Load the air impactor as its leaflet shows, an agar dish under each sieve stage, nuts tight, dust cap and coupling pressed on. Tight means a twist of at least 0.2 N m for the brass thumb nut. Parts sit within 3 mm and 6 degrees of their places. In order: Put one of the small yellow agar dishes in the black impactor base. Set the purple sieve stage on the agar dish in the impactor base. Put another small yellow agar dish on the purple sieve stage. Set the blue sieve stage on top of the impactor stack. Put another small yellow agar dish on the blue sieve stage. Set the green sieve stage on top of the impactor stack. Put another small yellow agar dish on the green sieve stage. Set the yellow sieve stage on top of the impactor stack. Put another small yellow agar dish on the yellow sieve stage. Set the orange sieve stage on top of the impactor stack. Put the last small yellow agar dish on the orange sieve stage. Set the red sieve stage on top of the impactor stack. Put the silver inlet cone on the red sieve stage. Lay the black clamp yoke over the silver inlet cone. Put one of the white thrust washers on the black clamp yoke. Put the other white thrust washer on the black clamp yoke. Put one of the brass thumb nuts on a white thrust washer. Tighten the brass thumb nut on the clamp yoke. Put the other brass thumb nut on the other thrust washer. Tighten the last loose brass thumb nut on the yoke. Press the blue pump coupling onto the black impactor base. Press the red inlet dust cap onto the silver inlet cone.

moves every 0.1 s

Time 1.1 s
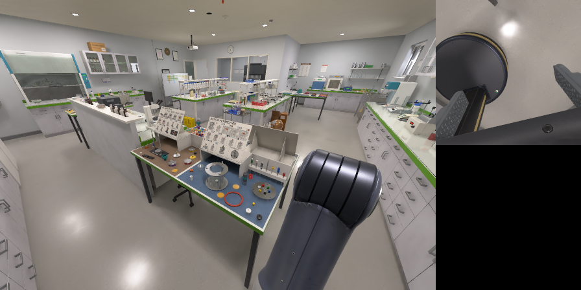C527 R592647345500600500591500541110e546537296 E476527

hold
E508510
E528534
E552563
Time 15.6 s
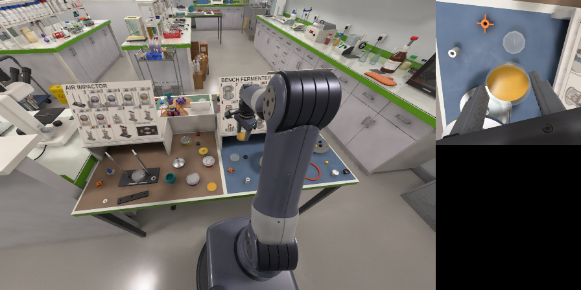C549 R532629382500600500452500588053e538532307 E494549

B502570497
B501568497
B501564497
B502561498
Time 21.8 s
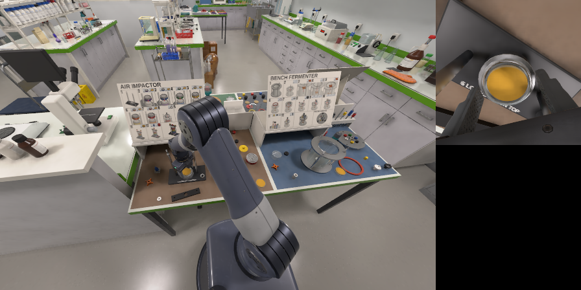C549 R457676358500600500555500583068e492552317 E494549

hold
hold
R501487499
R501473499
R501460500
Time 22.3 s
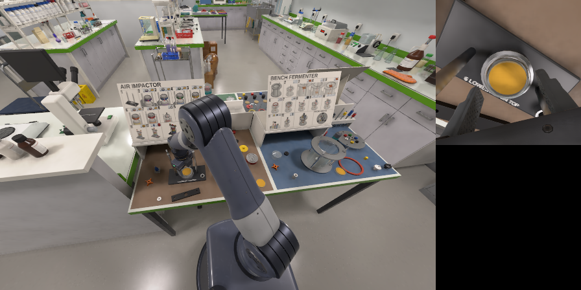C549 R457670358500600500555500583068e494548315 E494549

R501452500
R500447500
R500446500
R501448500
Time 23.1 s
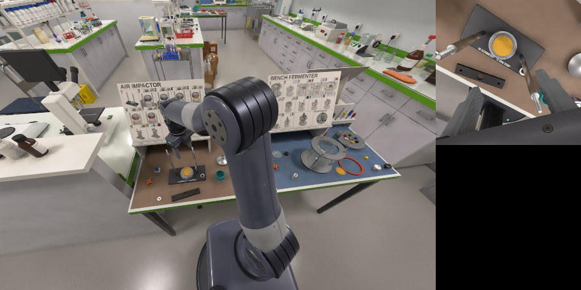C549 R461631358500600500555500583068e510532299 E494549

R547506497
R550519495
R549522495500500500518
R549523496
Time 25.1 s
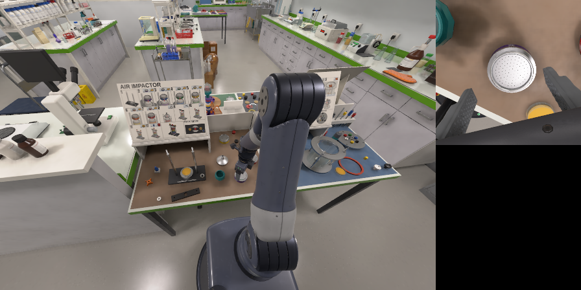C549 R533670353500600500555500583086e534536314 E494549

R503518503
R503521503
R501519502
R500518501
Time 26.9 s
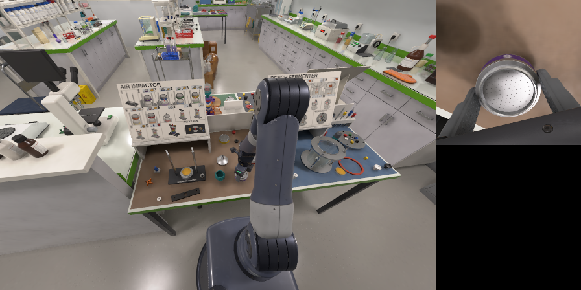C549 R533678354500600500555500583071e534541321 E494549

R500477498
R500487499
hold
R501499500
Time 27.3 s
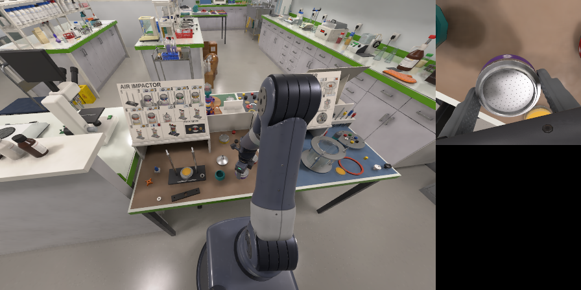C549 R533672354500600500555500583071e534537316 E494549

hold
R500496499
R500486500
R500473500
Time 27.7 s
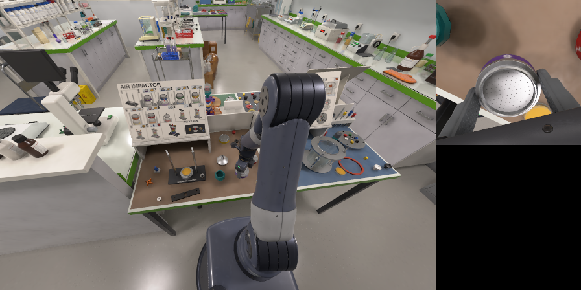C549 R533669354500600500555500583071e534536314 E494549

R501459500
R501449499
R500447498
R497448499
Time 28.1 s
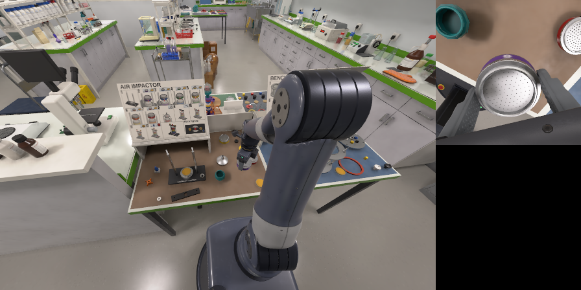C549 R533649354500600500555500583071e534528297 E494549

R490451500
R482454501
R470460502
R459468502
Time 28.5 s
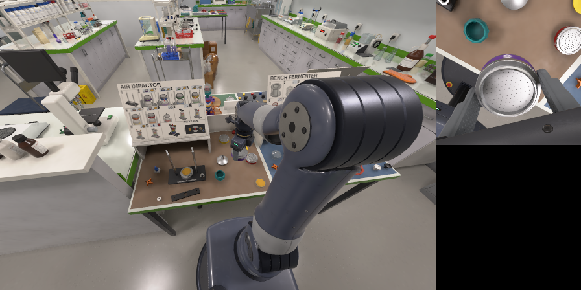C549 R523628354501600500555499583071e533524284 E494549

R453477503
R450483504
R450487504
R450488504
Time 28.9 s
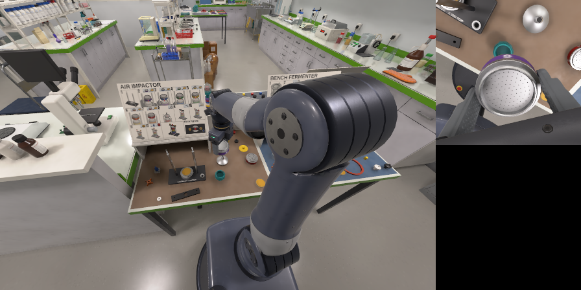C549 R501620356501600500555499583071e529525284 E494549

R450488503
R449487502
R448485502
R449485502
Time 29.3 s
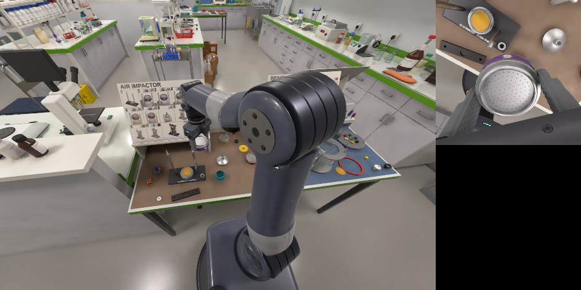C549 R479614357501600500555499583071e522527289 E494549

R449490501
R451498501
R460516502
R473535502
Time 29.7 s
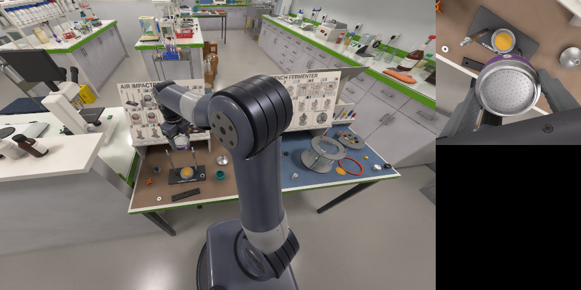C549 R460618358501600500555500583071e512531296 E494549

R487547501
R497552500
R502553499
R502553499
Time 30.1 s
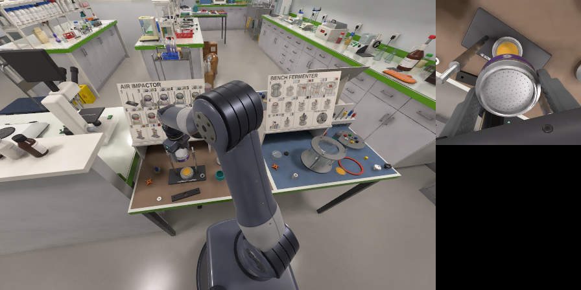C549 R457641358501600500555500583071e504536303 E494549

R501550499
R501549500
R501544500
R501538500
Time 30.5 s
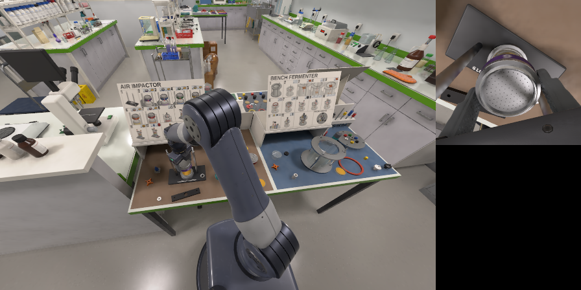C549 R457659358501600500555500583071e498544311 E494549

R501529499
R501521499
R501510499
hold
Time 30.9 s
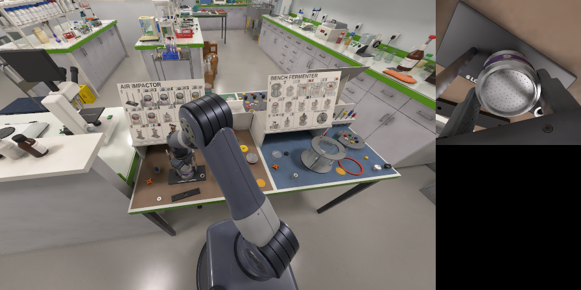C549 R457670358500600500555500583071e494548315 E494549

hold
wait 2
R501506499
R501513499
R501513499
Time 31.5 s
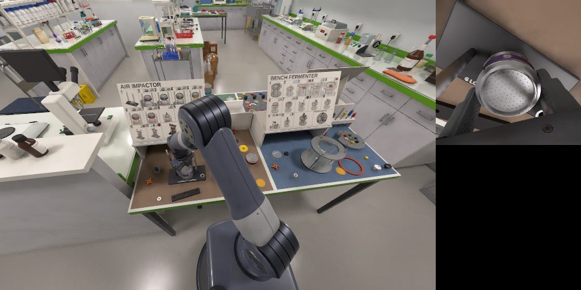C549 R457673358500600500555500583071e493550316 E494549

R501508500
R501504500
hold
hold
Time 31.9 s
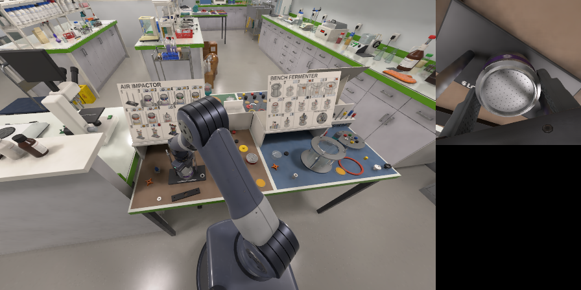C549 R457675358500600500555500583071e492551317 E494549

R501500500500500500515
hold
hold
R501500499
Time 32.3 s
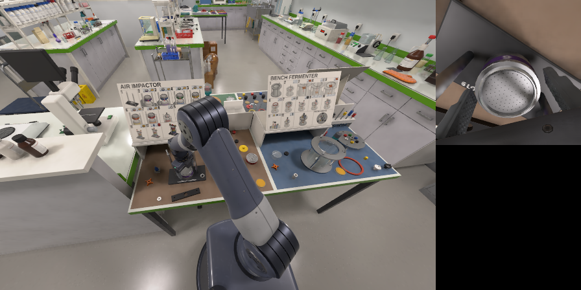C549 R457675358500600500555500583086e492552317 E494549

hold
hold
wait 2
R500486499
R500471499
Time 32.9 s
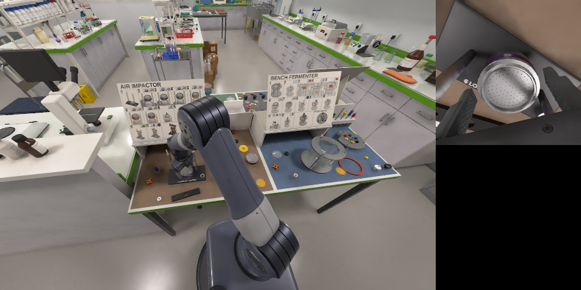C549 R457672358500600500555500583086e493550316 E494549

R500458499
R500450499
R500446499
R501445499
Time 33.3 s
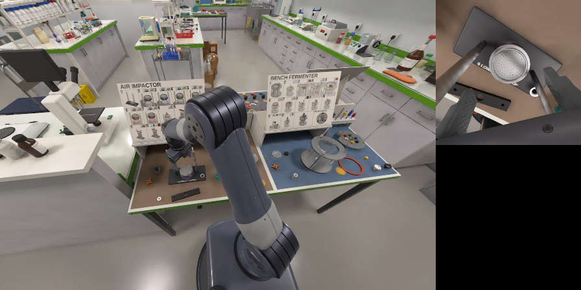C549 R456650358500600500555500583086e499541308 E494549

R510448499
R522454498
R538471496
R549490494
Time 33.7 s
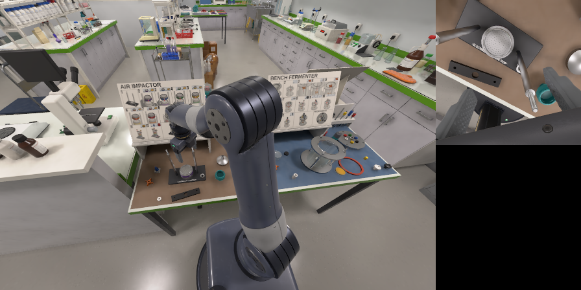C549 R468634357500600500555500583086e510533299 E494549

R553504492
R552511492
R552515492
R553515493500500500482
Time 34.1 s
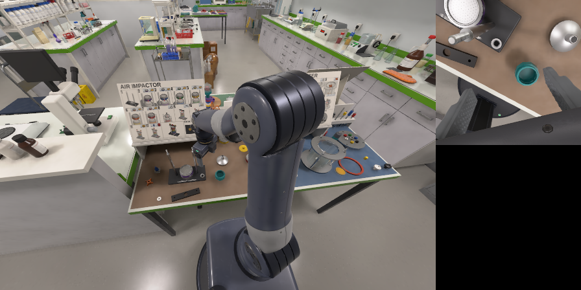C549 R490639353500600500555500583086e520529295 E494549

R553515493
R553515493
R553515493
R554515492
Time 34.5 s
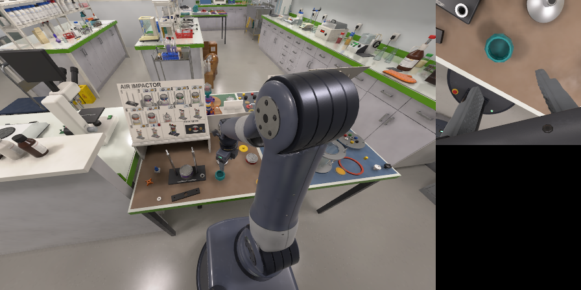C549 R513646350499600500555501583068e527527293 E494549

R553515492
R552515493
R552515493
R551515492
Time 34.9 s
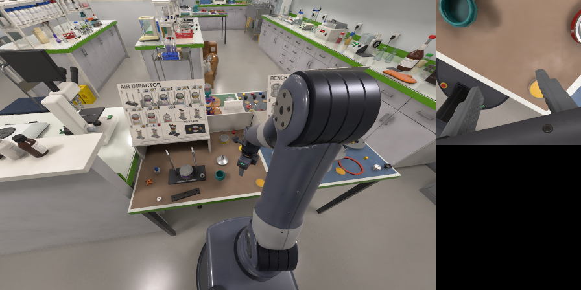C549 R536653347499600500555501583068e535527295 E494549

R550516493
R550519494
R544525495
R536529495
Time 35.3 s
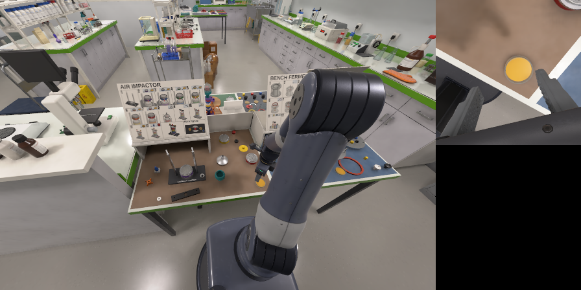C549 R555662344499600500555501583068e543530301 E494549

R523528497
R510522499
R503512500
hold
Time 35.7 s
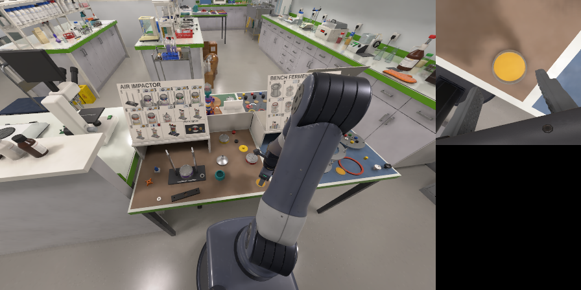C549 R560670343500600500555500583068e549535309 E494549

hold
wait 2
R499500500
hold
hold
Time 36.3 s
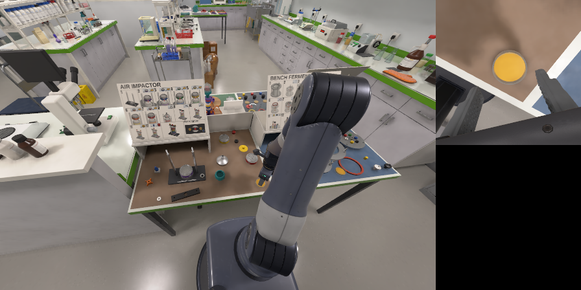C549 R559670344500600500555500583068e549535310 E494549

hold
R500510501
R500519502
R501522502
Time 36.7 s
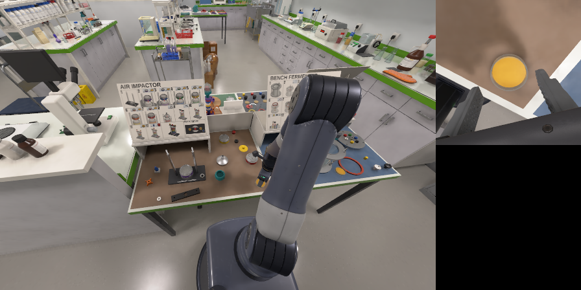C549 R559675344500600500555500583068e550537314 E494549

R501520501
R500518500
R500515500
R500509500
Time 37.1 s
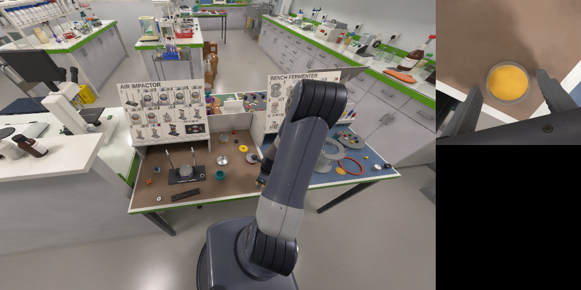C549 R559683344500600500555500583068e552543321 E494549

hold
hold
R500499500500500500481
hold
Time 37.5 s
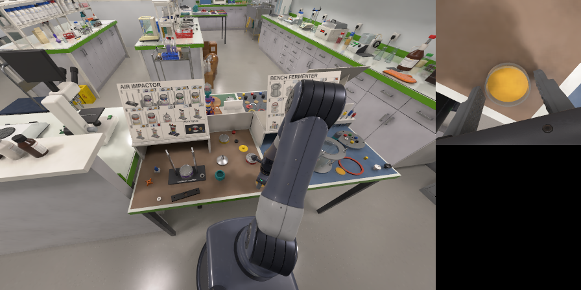C549 R559683345500600500555500583059e552543322 E494549

hold
hold
R501498499
R500487499
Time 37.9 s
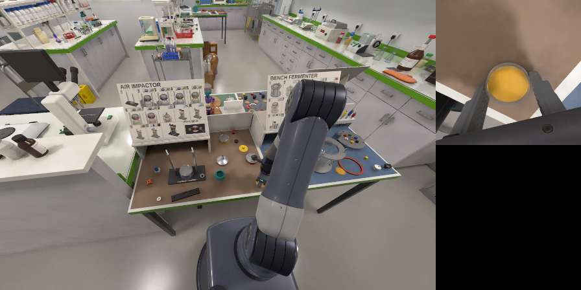C549 R560682344500600500555500583053e552543321 E494549

R499476500
R499473500
R500478500
R501488500
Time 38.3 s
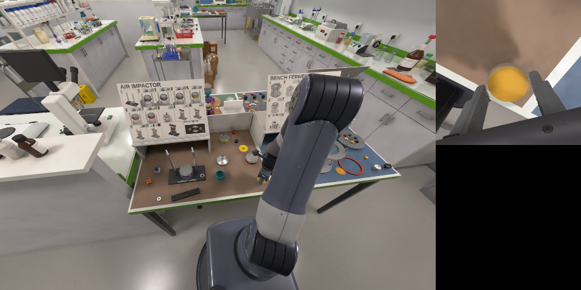C549 R559672345500600500555500583053e549537313 E494549

hold
hold
hold
R498487500
R495473500
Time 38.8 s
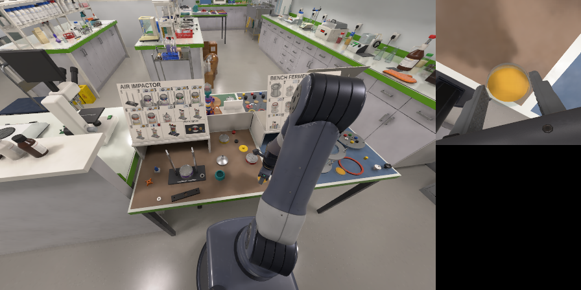C549 R559670345500600500555500583053e548535310 E494549

R484463501
R472461503
R462464505
R456470506
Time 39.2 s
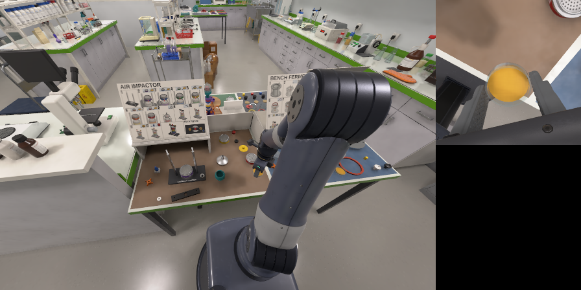C549 R548654346501600500555500583053e540528296 E494549

R452475507
R451477506
R452477506
R452476505
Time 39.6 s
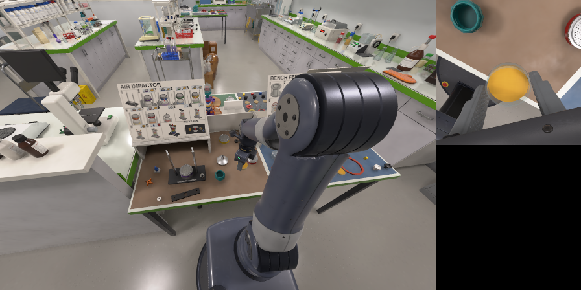C549 R527643349501600500555500583053e533526289 E494549

R452476505
R452476506
R451475507
R452475507
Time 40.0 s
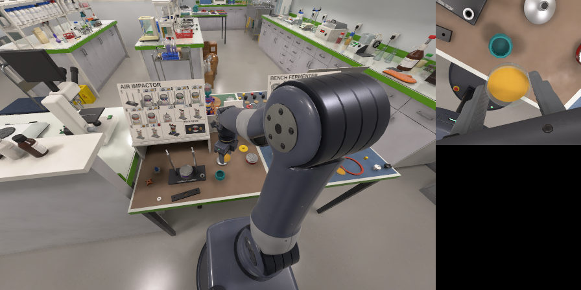C549 R506632352501600500555500583053e528525286 E494549

R451476507
R451477507
R452477506
R451477506
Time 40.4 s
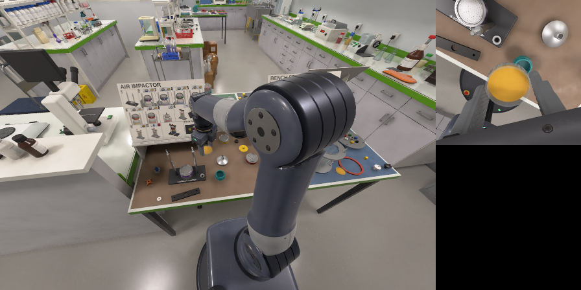C549 R485622355501600500555500583053e523526289 E494549

R450477506
R451481506
R454496505
R460516504
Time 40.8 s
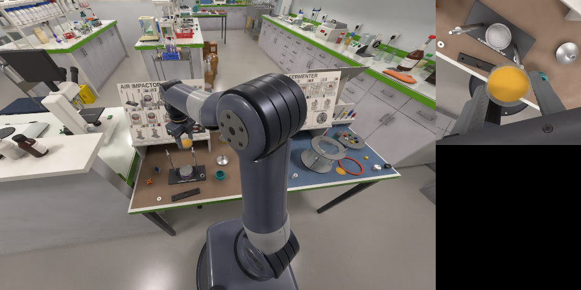C549 R464615358501600500555500583053e513530295 E494549

R476536502
R491549500
R499555499
R502554499
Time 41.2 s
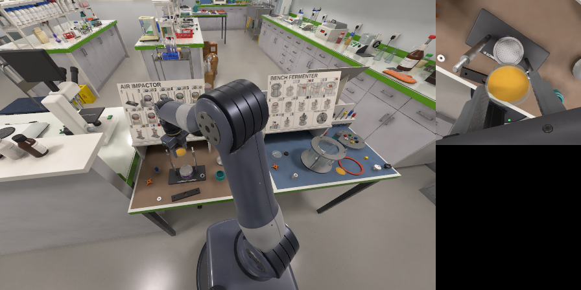C549 R457631358500600499555500583053e505535302 E494549

R503554499
R502551499
R501545499
R500537500
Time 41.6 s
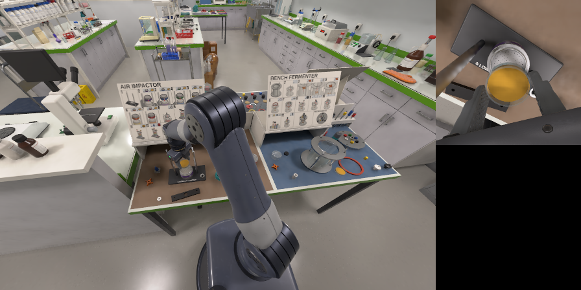C549 R457657358500600499555500583053e498543310 E494549

R500528500
R501520500
R501511500
hold
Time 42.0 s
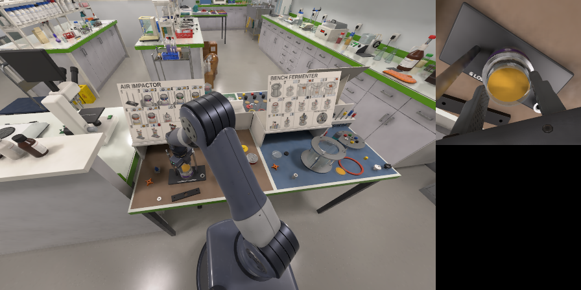C549 R457666358500600500555500583053e495547314 E494549

hold
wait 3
R502498499
hold
R502499499
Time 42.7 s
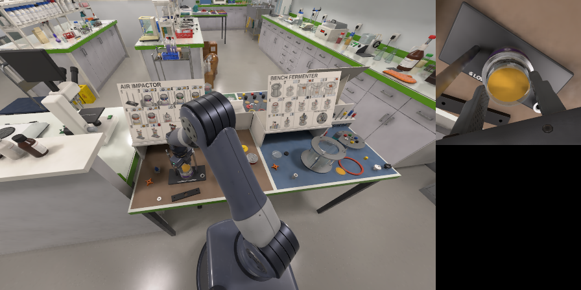C549 R457666358500600500555500583053e495547313 E494549

hold
hold
R500502500
R500505500
R500506500
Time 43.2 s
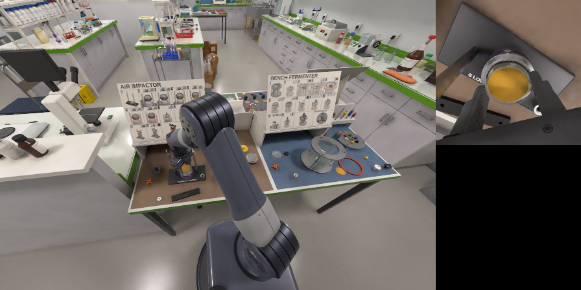C549 R457668358500600500555500583053e495547314 E494549

R500505499
hold
R501500499
hold
hold
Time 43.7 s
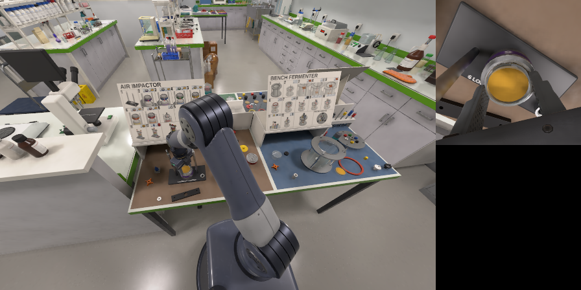C549 R456669358500600500555500583053e494548315 E494549

R501499500500500500515
hold
hold
hold
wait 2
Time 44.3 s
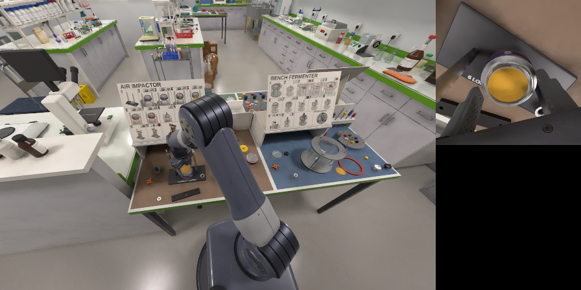C549 R456669358500600500555500583068e494548315 E494549

R501487500
R501473500
R501459500
R501451500
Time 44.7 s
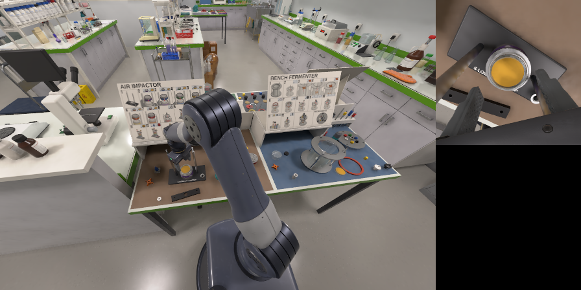C549 R456656358500600500555500583068e498544311 E494549

R501448500
R502448501
R506447500
R513449498
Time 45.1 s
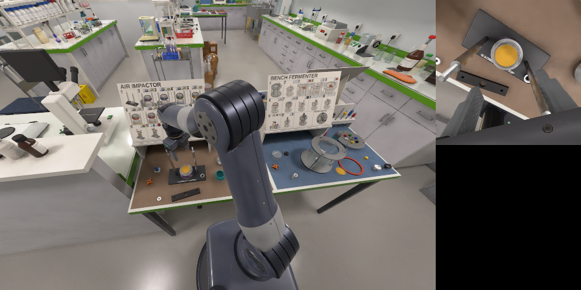C549 R458633359500600500555500583068e505536302 E494549

R527459497
R540471497
R549484497500500500500
R552494497
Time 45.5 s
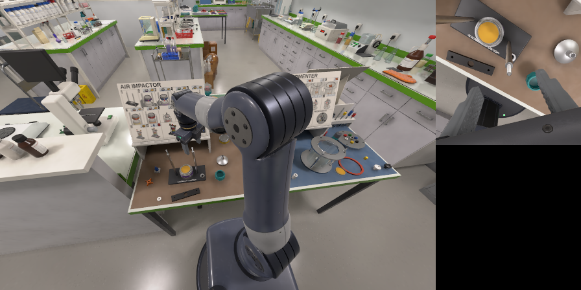C549 R475623357500600500555500583068e516529294 E494549

R553499497
R554500495
R554500493
R553500491
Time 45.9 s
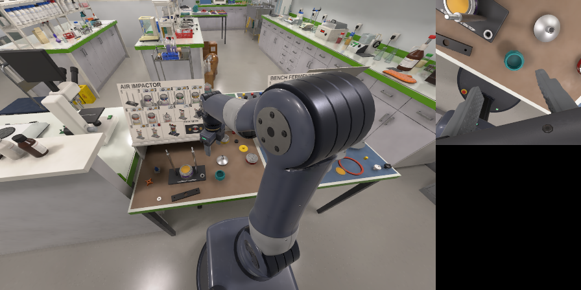C549 R498623355499600500555500583068e526525287 E494549

R553500488
R552500486
R551500484
R550500483
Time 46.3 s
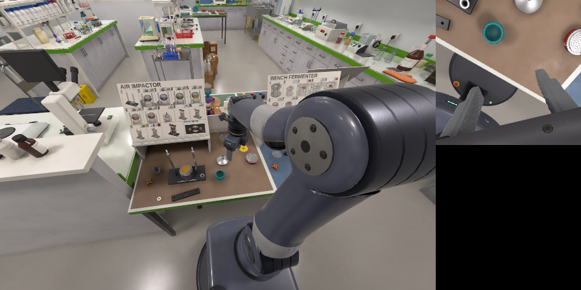C549 R520623349499600500555500583068e533523277 E494549

R550500481
R549501480
R549501480
R548500481
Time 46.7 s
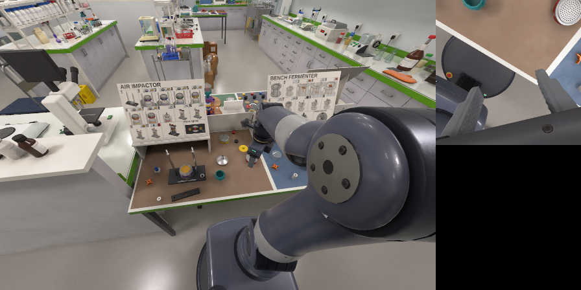C549 R541623340499600500555500583068e535523268 E494549

R549499480
R550500479
R550500478
R549500478
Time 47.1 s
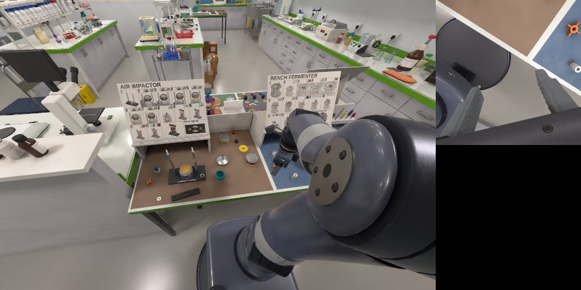C549 R562623331499600500555500583068e534523263 E494549

R547500478
R542500480
R532501484
R523501488
